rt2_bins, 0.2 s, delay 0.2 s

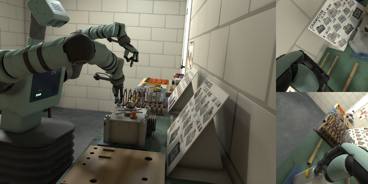R 360 166 983, 0 1 -100, -5 100 1, 0, tips 11 49 96, 17 33 98, 3 54 107. L 358 356 1144, 0 0 -100, -98 20 0, 0, tips 18 -37 67, 14 -40 105, 5 -37 62. Camera 742 -871 1241, -26 95 -18, 96 28 6

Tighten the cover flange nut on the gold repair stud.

0 128 128 128 128 128 128 192 127 123 128 128 133 128 128 133 128 128 128 129 128 128 128 255 128 128 128 128 128 128 128 128 128
